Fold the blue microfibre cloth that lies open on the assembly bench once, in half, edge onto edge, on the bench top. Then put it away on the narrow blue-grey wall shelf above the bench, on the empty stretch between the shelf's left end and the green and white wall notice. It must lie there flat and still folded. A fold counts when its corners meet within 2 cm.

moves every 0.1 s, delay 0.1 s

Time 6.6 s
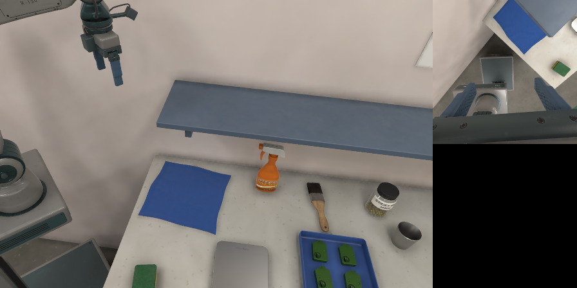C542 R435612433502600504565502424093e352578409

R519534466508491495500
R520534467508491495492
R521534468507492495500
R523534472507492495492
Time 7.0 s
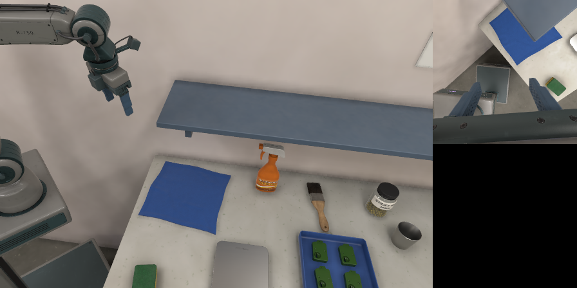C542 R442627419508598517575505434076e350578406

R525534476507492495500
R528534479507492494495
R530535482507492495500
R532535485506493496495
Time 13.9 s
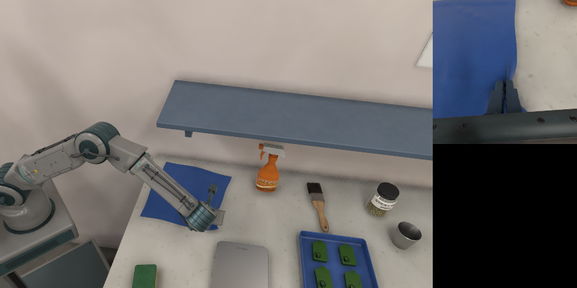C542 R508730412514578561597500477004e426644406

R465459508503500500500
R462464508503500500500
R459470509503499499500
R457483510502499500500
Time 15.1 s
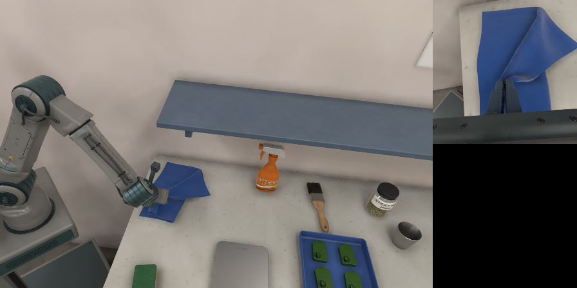C542 R462722424513579560597501477004e395615412

hold
R500500500
hold
R499502500
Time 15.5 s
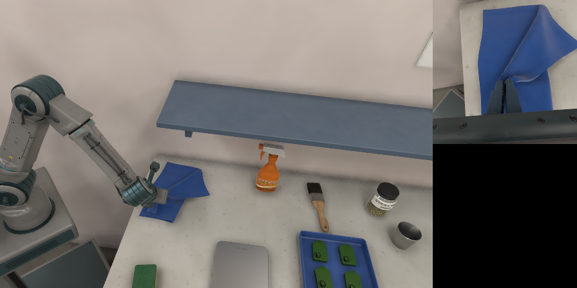C542 R461723424513580559597501477004e394615412

R494509501501500499500
R489515502501501499510
R489513502501501500508
R493507501500500500512
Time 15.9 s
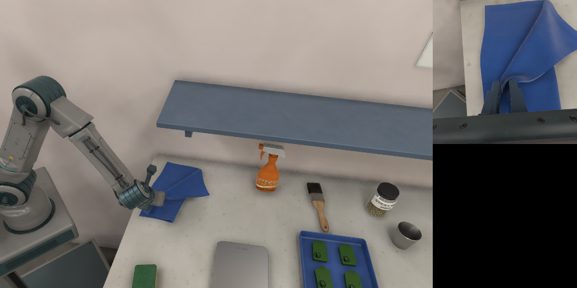C542 R458727424514579560597500477014e395615412

R497502501
R498497500500500500508
R502485500
R508475499500500500503
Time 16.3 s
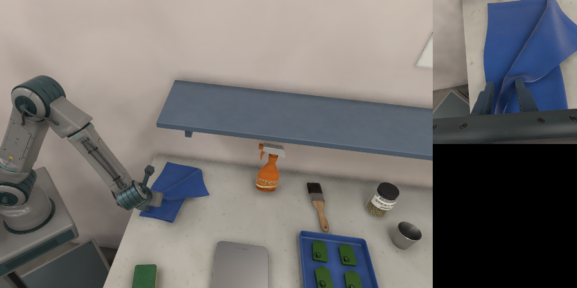C542 R457727424514579560597500477034e395615412

R519474502501500500500
R529480506
R540491511501500501500
R546500514502500502504
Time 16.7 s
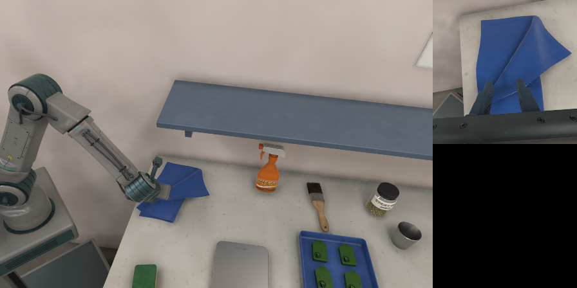C542 R466717426514578560597500477037e393614412

R549505515502500502500
R549506516502500501500e536527509
R548505516502500501500e534528509
R545505515502501501500e531528507
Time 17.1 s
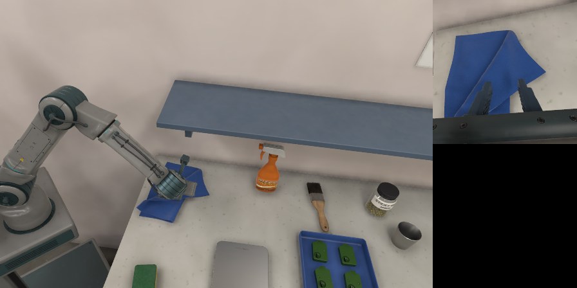C542 R486719432511577562597504477041e407624415

R529503509
R511501504
hold
hold
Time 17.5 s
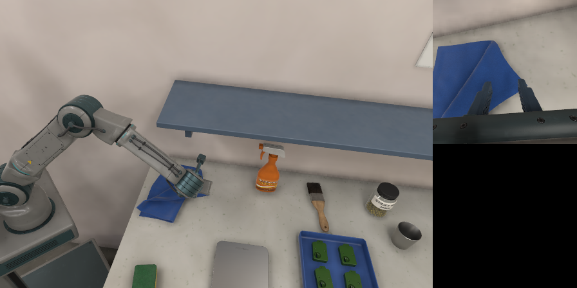C542 R496720435511576564597505477041e416632417

R502502501500500500500
R508509506
R516518511
R519523513
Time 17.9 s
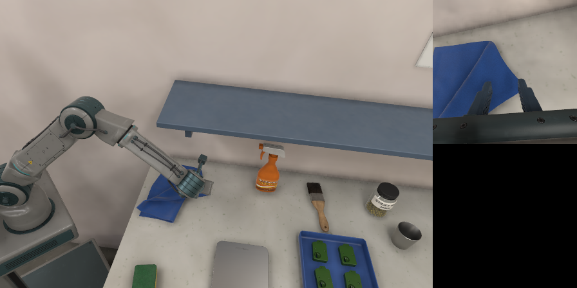C542 R499722436511576564597505477041e417633417

R516521511
R509517506
R504514502
R501509500
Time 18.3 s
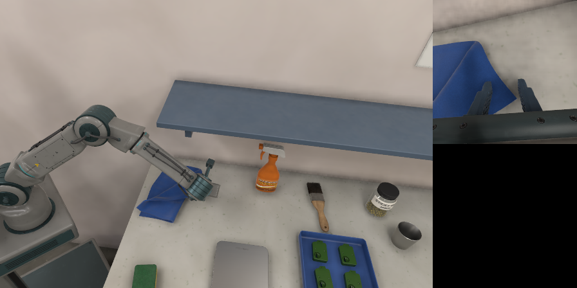C542 R504731440511576564597505477041e423640418

R500506500
R500505500
R500505500499500500491
R499505500
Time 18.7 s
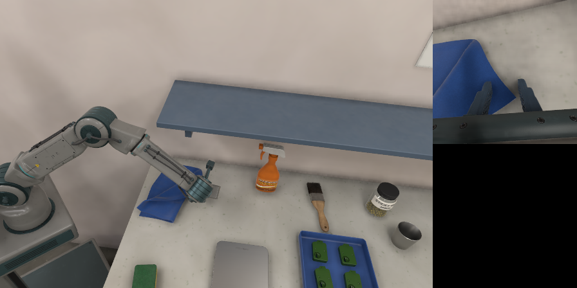C542 R504732440511576564597505477041e424642418

R498504501499500500486
R497504501
R497504501500500500490
R496504501
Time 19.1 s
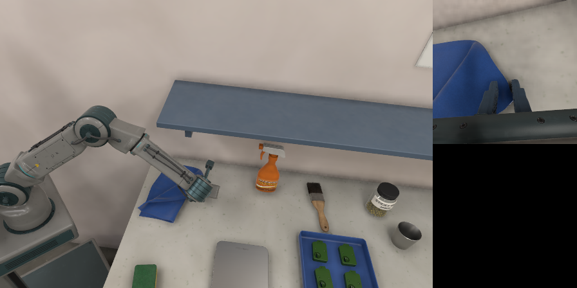C542 R504731440511576564597505477012e424641418

R497504501499500500494
R496504501499499500494
R496504501
hold
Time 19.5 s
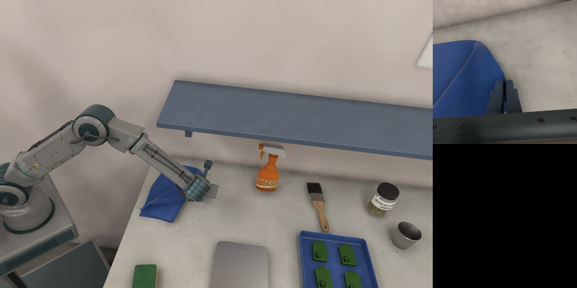C542 R503731440512576564597505477004e423640418

hold
hold
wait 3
R489487508502500495500
R478475517504500489500
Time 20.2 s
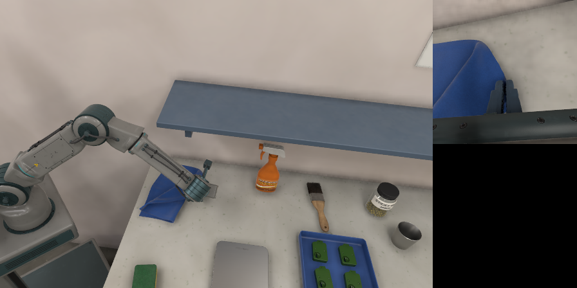C542 R502731441512576564597504477004e423640418

R469470523504500484500
R468476524502500484500
R467482526500499484500
R466487527499499485500
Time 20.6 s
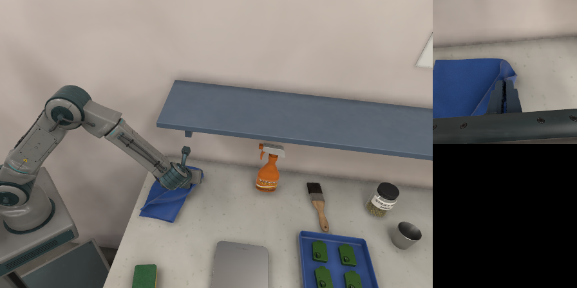C542 R490720450528569567596484477004e409625418

R464495528497500491500
R464503528495501498500
R464510528493502502500
R466513526493502504500
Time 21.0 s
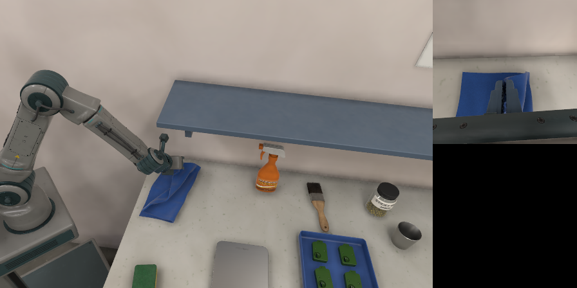C542 R476719462535569563594473478004e395616420

R478510516495501503500
R492504506
hold
hold
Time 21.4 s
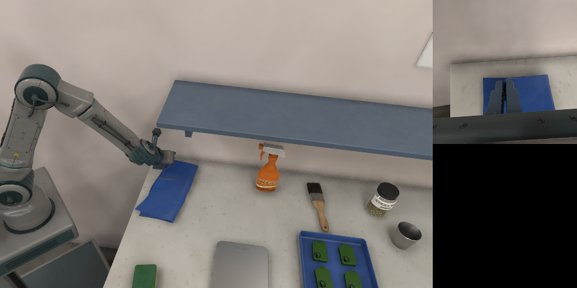C542 R468723468534574559594475478004e390614423

hold
hold
R492507506499501501500
R484513512497501501504
R483514514497501501500
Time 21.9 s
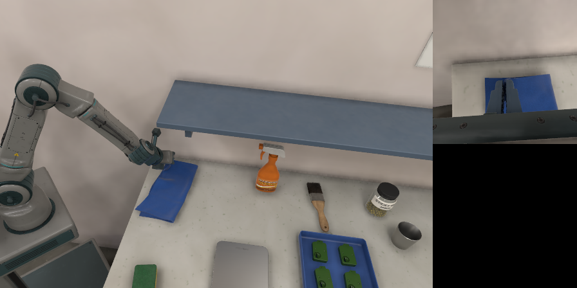C542 R466724469533574558594475477004e390614423

R487510510498501501515
R492505506
R496499503499500500511
R499493496499502500500
